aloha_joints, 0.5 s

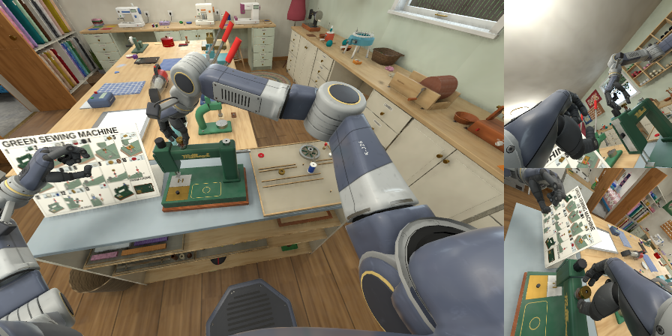R joints 1 100 -85 61 89 -63 11, 566 132 272, 0 0 -100, 62 78 0, 34, tips 15 22 124, 24 71 125, 7 72 126, -10 40 66, -21 39 59. L joints 63 48 -30 59 126 -93 -76, 515 364 272, 46 -79 -41, -23 34 -91, 12, tips 17 -28 106, 17 -66 108, 6 -43 74, -10 -40 66, -21 -39 59. Torso joints 647. Base. Head -11 50. Camera 110 -13 624, 63 -13 -77, -20 -98 0
[1.099, 0.844, -0.526, 1.027, 2.207, -1.620, -1.324, 0.12, 0.017, -0.028, 0.106, 0.017, -0.066, 0.108, 0.006, -0.043, 0.074, -0.010, -0.040, 0.066, -0.021, -0.039, 0.059, 0.023, 1.737, -1.479, 1.072, 1.555, -1.091, 0.186, 0.36, 0.015, 0.022, 0.124, 0.024, 0.071, 0.125, 0.007, 0.072, 0.126, -0.010, 0.040, 0.066, -0.021, 0.039, 0.059, 0.647, 0.000, 0.000, 0.000, -0.200, 0.869]

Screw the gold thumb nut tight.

[1.099, 0.846, -0.526, 1.028, 2.207, -1.619, -1.320, 0.12, 0.017, -0.028, 0.106, 0.017, -0.066, 0.108, 0.006, -0.044, 0.073, -0.010, -0.040, 0.066, -0.021, -0.039, 0.059, -0.009, 1.672, -1.365, 0.899, 1.746, -1.184, -0.367, 0.36, 0.015, 0.022, 0.124, 0.024, 0.072, 0.125, 0.007, 0.072, 0.126, -0.010, 0.040, 0.066, -0.021, 0.039, 0.060, 0.645, 0.000, 0.000, 0.000, -0.199, 0.869]
